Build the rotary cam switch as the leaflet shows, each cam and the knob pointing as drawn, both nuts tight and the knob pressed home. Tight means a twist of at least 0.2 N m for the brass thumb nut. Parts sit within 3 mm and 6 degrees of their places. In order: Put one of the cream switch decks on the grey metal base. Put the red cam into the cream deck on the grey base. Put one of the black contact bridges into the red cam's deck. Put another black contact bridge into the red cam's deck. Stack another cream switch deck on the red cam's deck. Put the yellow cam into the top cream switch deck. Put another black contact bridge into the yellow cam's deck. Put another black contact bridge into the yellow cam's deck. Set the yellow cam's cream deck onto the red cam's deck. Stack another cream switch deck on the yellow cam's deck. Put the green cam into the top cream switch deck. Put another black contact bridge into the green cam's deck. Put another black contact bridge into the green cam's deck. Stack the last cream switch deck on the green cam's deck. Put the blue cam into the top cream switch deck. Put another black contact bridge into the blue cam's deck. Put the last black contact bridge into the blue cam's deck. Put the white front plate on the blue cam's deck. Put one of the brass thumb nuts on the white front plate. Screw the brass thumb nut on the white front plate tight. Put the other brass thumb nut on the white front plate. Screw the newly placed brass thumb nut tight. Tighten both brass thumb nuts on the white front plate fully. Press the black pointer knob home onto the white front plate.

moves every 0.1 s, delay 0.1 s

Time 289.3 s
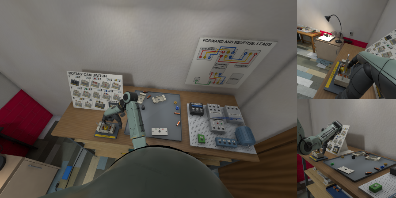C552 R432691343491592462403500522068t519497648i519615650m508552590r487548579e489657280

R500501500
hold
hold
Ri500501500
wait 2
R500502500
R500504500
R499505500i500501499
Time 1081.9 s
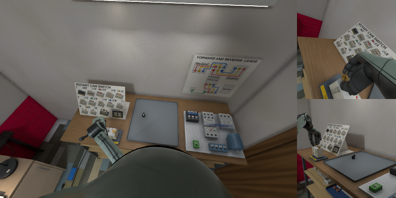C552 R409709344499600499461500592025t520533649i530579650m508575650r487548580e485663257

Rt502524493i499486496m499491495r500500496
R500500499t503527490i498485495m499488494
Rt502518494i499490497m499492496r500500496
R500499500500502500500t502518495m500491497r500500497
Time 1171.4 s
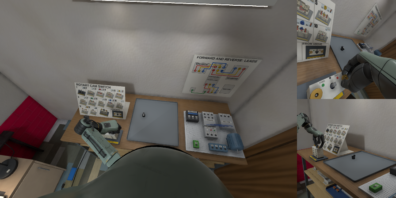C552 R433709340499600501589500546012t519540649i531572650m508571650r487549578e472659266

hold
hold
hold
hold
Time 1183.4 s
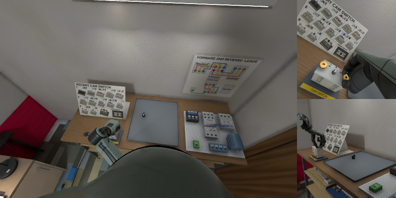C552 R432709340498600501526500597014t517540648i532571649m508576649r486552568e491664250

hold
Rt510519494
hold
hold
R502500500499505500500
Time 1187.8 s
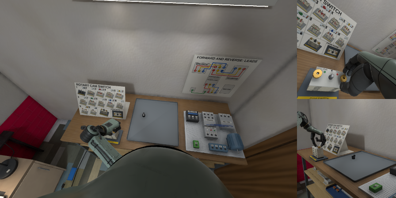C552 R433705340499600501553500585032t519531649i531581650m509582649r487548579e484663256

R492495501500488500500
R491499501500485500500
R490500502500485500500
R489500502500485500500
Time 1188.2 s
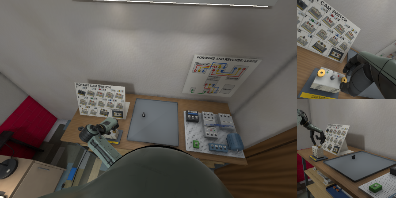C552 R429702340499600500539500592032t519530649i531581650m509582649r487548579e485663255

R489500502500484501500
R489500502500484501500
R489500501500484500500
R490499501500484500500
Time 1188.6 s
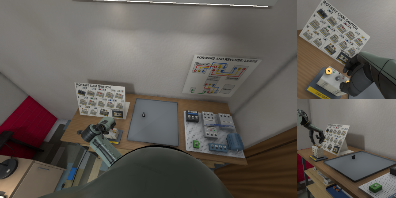C552 R424702342499600500513500599032t519530649i531581650m509582649r487548579e486663254

R490499502500485501500
R489500502500485501500
R489500501501484501500
R489500502501484501500
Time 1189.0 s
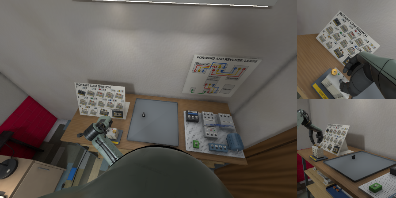C552 R419702342499600499491501600032t519530649i531581650m509582649r487548579e487663254

R490500502500485500500
R490499502500485500500
R489499502500484501500
R490500502500485501500
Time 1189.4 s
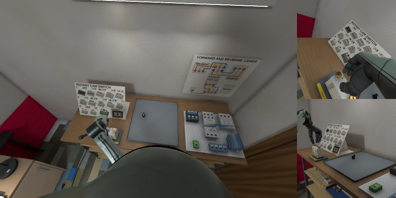C552 R414702343500600500468500595032t519530649i531581650m509582649r487548579e487663255

R491501502500487500500
R493502501500489500500
R495503501500492501500
R497505500500496501500
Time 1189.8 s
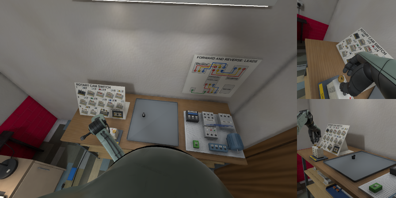C552 R410703344500600499449500586032t519530649i531581650m509582649r487548579e486663257

R499507500
R500509499
R500509500500500500500
R500509500
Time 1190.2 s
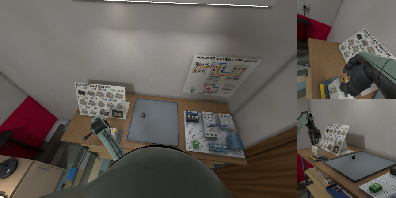C552 R409706344499600499445500584032t519530649i531581650m509582649r487548579e486663257

R500508500
R500505500
hold
hold
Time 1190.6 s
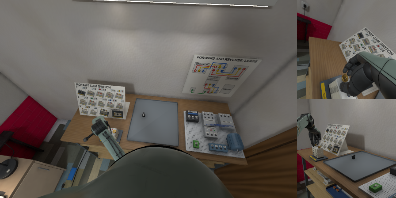C552 R409709344499600499445500584032t519530649i531581650m509582649r487548579e486663257

hold
Rt500503500i500498500m500497500
Rt500504499i500499500m500499500
Rt500501500
Rt500503500i500497500m500497500
Rt500506500i500494500m500493500
Rt500506500i500494500m500490500
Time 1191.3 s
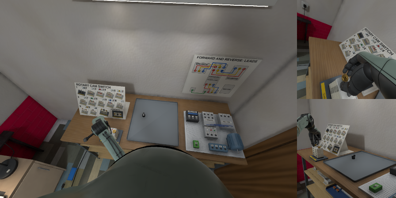C552 R409709344499600499445500584024t520535648i531578650m509578650r487548579e486663257

Rt500503500i500496500m500495500
Rt500498500i500495500m499501500
Rt500506498i500498499m499496498r500500499
Rt501514496i499495498m499492497r500500497
Rt501515496r500500496
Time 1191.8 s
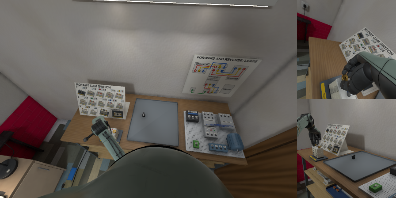C552 R409709344499600499445500584019t520537648i531574650m508575650r487548579e486663257

hold
Ri499495498r500500497
Rt501512497r500500497
Rr500500497
Rr500501497
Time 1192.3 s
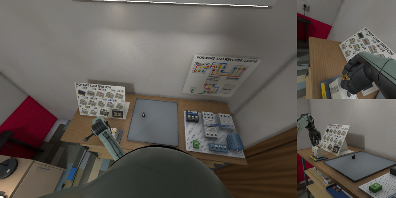C552 R409709344499600499445500584017t520538648i531574649m508575650r487548573e486663257

Rt500512497r500501497
R500500500500503500500
R500500500500506500500r500501497
R500500500500508500500
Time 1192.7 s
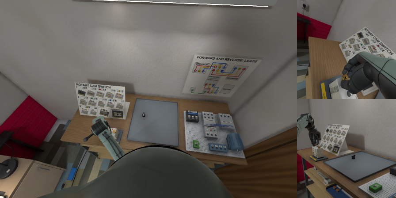C552 R409709344499600499448500585017t520538648i531574649m508575650r487549570e486663257

R500500500500509500500
R500500500500510500500i499495499r500502499
R500500500500510500500
R501500500500508500500
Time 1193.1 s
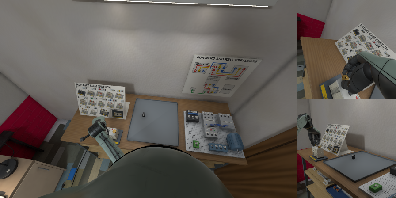C552 R409709344499600499459500591017t518538648i530573649m508575650r487551568e485663257

R501500500500507500500t504513496m500491496
R500500500500505500500
Rt504515496i499495499m500490496
Rt505517495i499494498m499489495
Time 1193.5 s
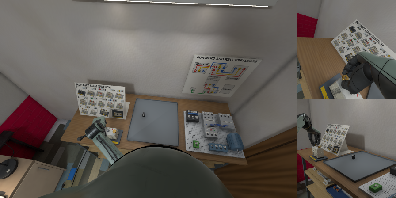C552 R409709344499600500469500595016t517539648i530573649m508575650r487552568e484663257

Rt505518494i499493498
hold
R500500500500503500500
R500500500500506500500
R500500500500508500500
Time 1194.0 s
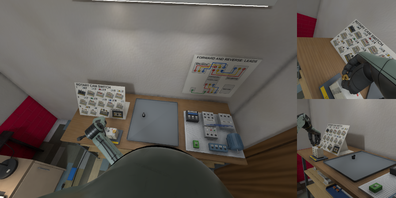C552 R409709344499600500472500596015t518540648i531572649m507574649r487552568e484663257

R500500500500510500500
R500500500500510500500
R500500500500509500500
R500500500500509500500t507517495
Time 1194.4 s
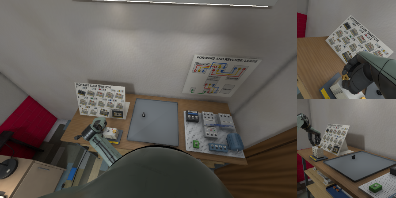C552 R409709344498600500485500599014t516540648i531572649m507574649r487552568e482662257

R501500500500508499500
hold
R501500500499502500500
Rt509517495m500489496
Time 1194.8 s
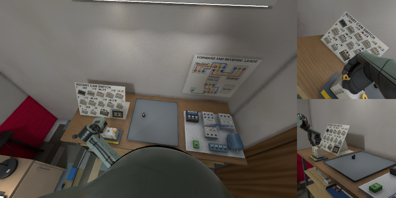C552 R409709344499600500493500600014t516540648i531572649m507575649r487552568e481662258

hold
hold
R501500500500504500500
R501500500500507500500t508517495i498493498
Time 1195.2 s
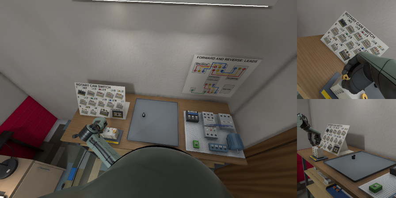C552 R409709344498600499494500600014t517540648i531572649m508575650r487552568e481662258

R501500500500509499500
R501500500500510499500
R501500500500510500500
R501500500500510500500
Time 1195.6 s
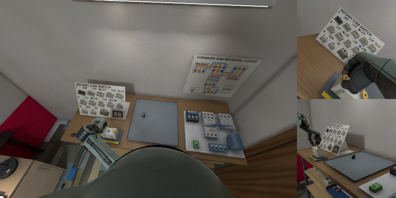C552 R409709344499600500505500600015t517540648i531572649m508575650r487552568e479661259

R501500500500510500500t510518494i497493497
R502500500500508500500
R502500500500505499500
R503500499499503499500m500486495
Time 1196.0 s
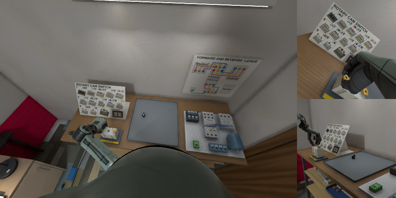C552 R409709344498600501518500598013t522541648i530570649m508576650r487552568e476661260

Rt501515495i499494498m500486494
R504500499
Rt500511497i499496499m499489496
Rt500504499i499499500m500496499
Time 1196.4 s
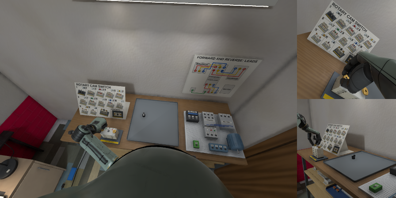C552 R409709344499600500520500598012t525542647i531570649m508575650r487552568e475660261

Rt500500499i499501500m500501500
Rt500499500
Ri499501500m500501500
Rt500499500i500500499m500501500
Rt499498500i500501499m500503500
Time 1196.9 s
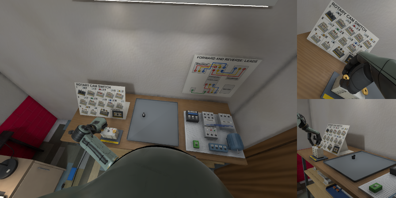C552 R409709344499600500520500598017t525539648i530573649m508577650r487552568e475660261

Rt498494500i500505499m500505500r500498503
Rt495492500i500507500r500499506
Rt496494501i500506501r500499506
Rt497497501r500499507
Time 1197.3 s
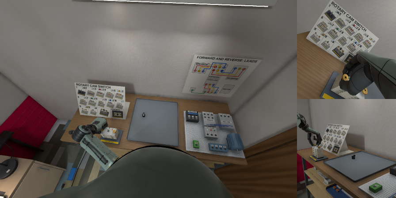C552 R409709344499600500520500598027t523534648i530578649m508581650r487550570e475660261

Rr500499506
Rt499500500m500500499r500498505
hold
hold
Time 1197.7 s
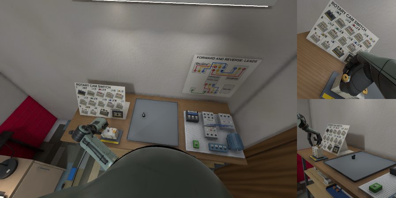C552 R409709344499600500520500598032t520531649i531582650m508582650r487548579e475660261

Rt499502500i500499500m500498500
Rt500502500i500500501m500499500
Rt500509498i500496499m500496499r500500498
Rt500501500i500498500m500498500r500500501
Rt500505499i500497499m500498500r500500499
Rt500497501i500501501m500501501r500500501
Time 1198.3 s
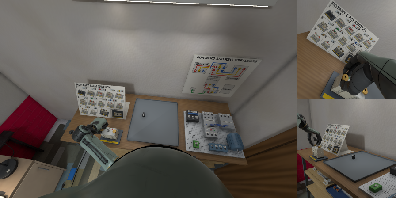C552 R409709344499600500520500598023t520537648i531579649m508579649r487548579e475660261

Rt500501501i500497501m500497501
Rt500501501i500496501m500496501
Rt500504500i500494500m500495500
Rt500505500i500494500m500494500
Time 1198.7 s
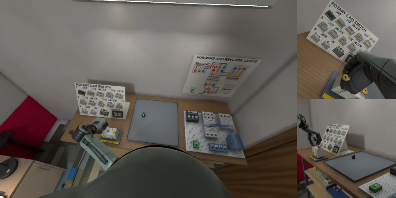C552 R409709344499600500520500598020t520537649i531575651m508576650r487548579e475660261

Rt500505499i500496499m500497499
Rt501514496i499492497m500493497r500501497
Rt502522492i498488495m499489494r500500496
Ri498489496m499490495
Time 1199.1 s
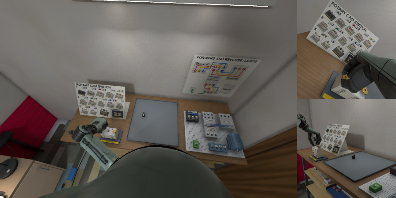C552 R409709344499600500520501598011t520542648i531571650m508572649r487549578e475660261

Rm499490496r500500497
Rt501520492i498489496m500490496r500500497
Rt501520493r500500497
Rr500501497
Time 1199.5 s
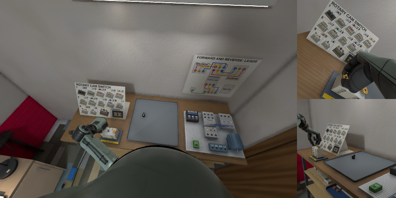C552 R409709344499600500520500598009t520543648i531571649m508571649r487549574e475660261

Rt501519493m500491496r500501497
Rt501518494i498490497m500491497r500501497
Rt500517494m500492497r500501497
Rt500516495i499491498
